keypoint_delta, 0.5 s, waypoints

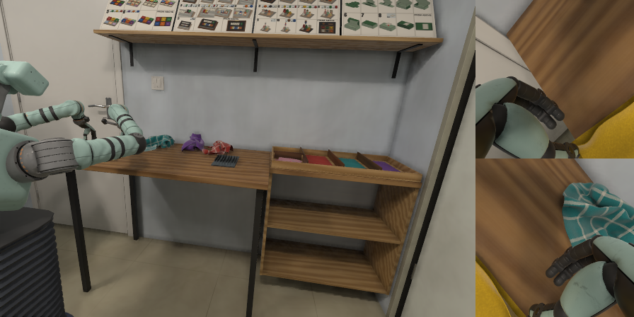R -588 312 1244, -3 98 -17, 15 17 97, 33, tips 13 16 105, 18 62 105, 3 62 105. L -816 311 1285, -3 98 -19, -15 -20 -97, 28, tips 12 -19 105, 18 -60 105, 3 -60 105. Base. Camera 1158, 2 27 96, 100 -6 0

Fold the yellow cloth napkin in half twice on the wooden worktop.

R499500500502501505500500496t500500500i500500500m500500500 L499487497501504507503500521t500503500i500497500m500497500 B500500500
